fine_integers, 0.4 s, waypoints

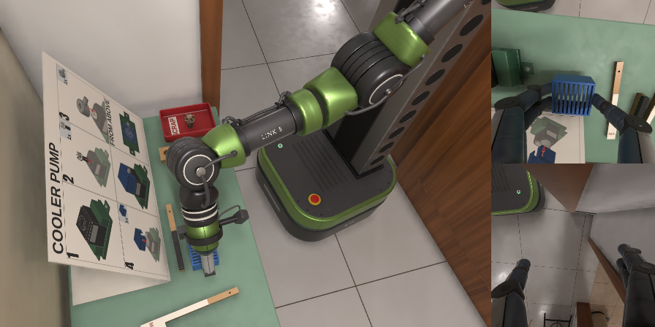R 453 -357 714, 0 0 -100, 100 0 0, 126, tips 0 -75 146, 12 74 147, -12 74 147. L 685 312 843, 0 0 -100, 21 98 0, 52, tips 0 34 144, 12 -35 147, -12 -35 146. Camera 780 554 1624, -29 -42 -86, -89 45 8
45259,-35669,71388,-22196,-22208,17,12610,0,-7484,14559,1152,7361,14675,-1151,7361,14675,68547,31225,84336,3336,31233,-26,5175,0,3363,14446,1152,-3523,14653,-1151,-3519,14648

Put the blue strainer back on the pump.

45264,-35679,71379,-22201,-22216,3,12610,0,-7483,14560,1151,7361,14675,-1151,7360,14675,66579,26562,90303,3341,31254,-44,3721,0,832,13661,1152,-1323,14155,-1152,-1329,14148
